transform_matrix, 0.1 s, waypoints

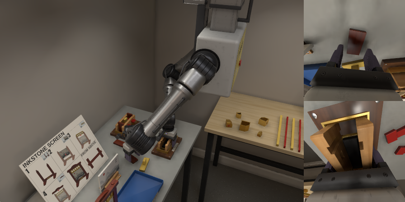R 223 68 38, 0 0 -100, 100 -6 0, 71. L 366 250 35, 0 0 -100, -38 -93 0, 56. Base. Camera -161 1259 1114, 32 -78 -53, -93 -38 0
right matrix: 0.062 0.998 0.002 0.223 0.998 -0.062 -0.004 0.068 -0.004 0.003 -1.000 0.038; gripper: 0.071
left matrix: 0.926 -0.377 -0.001 0.366 -0.377 -0.926 -0.004 0.250 0.001 0.004 -1.000 0.035; gripper: 0.056
base: 0.000 0.000 0.000

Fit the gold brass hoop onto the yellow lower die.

right matrix: 0.064 0.998 0.002 0.224 0.998 -0.064 0.001 0.068 0.002 0.002 -1.000 0.035; gripper: 0.061
left matrix: 0.920 -0.391 -0.001 0.366 -0.391 -0.920 -0.003 0.250 0.001 0.003 -1.000 0.036
base: 0.000 0.000 0.001
